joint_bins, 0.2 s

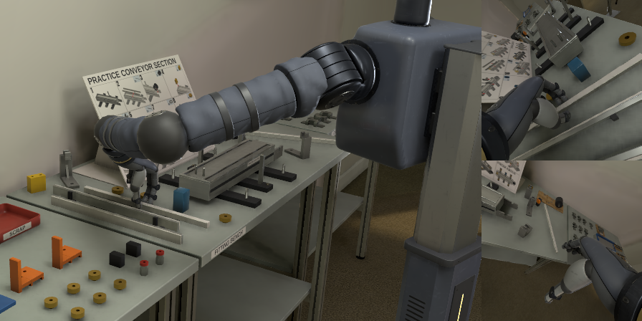R joints -7 52 38 130 62 -98 12, 390 -430 223, 0 0 -100, 100 0 0, 96, tips 15 -12 123, 21 106 124, 4 106 125, -13 107 122, -28 104 102. L joints 45 64 -62 87 107 -57 -67, 493 329 19, -1 0 -100, -31 95 1, 20, tips 15 -29 124, 24 -64 125, 6 -64 125, -10 -40 66, -22 -39 60. Torso joints 752. Base. Camera -747 1254 684, 67 -67 -33, -69 -72 7

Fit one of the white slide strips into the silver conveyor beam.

128 128 128 128 128 128 128 255 128 128 128 128 128 128 128 128 128 128 128 128 128 128 128 128 128 128 130 127 129 130 33 128 126 128 128 132 128 128 132 128 128 128 128 128 128 128 128 128 128 128
